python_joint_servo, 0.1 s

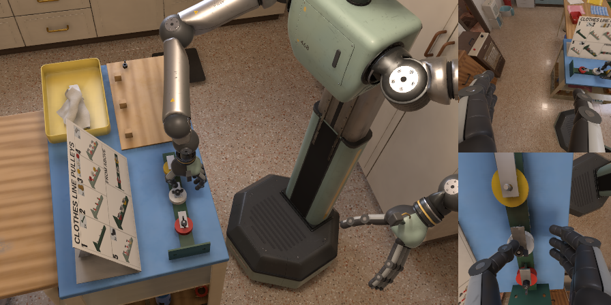R joints 70 19 -98 80 -71 -17 -9, 508 -77 74, 1 0 -100, -94 35 -1, 50, tips 0 -35 144, 23 33 147, 0 33 146, -23 33 147. L joints 50 139 -61 138 -18 14 -173, 392 474 468, 72 -15 -68, -27 -96 -7, 126, tips 0 76 145, 23 -74 147, 0 -74 147, -23 -74 147. Torso joints 942. Base. Camera 912 602 1431, -36 -43 -83, -82 56 7
right.servo_j([1.218, 0.327, -1.717, 1.400, -1.248, -0.290, -0.161])
right.gripper.move(0.050)
right.move_thumb(0.000, -0.035, 0.144)
right.move_index(0.023, 0.033, 0.147)
right.move_middle(0.000, 0.033, 0.146)
right.move_ring(-0.023, 0.033, 0.147)
left.servo_j([0.866, 2.424, -1.064, 2.404, -0.320, 0.238, -3.011])
left.gripper.move(0.126)
left.move_thumb(0.000, 0.076, 0.145)
left.move_index(0.023, -0.074, 0.147)
left.move_middle(0.000, -0.074, 0.147)
left.move_ring(-0.023, -0.074, 0.147)
torso.move(0.942)
base.move(0.000, 0.000, 0.000)

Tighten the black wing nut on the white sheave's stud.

right.servo_j([1.207, 0.315, -1.713, 1.437, -1.263, -0.311, -0.112])
left.servo_j([0.864, 2.420, -1.065, 2.400, -0.320, 0.238, -3.012])
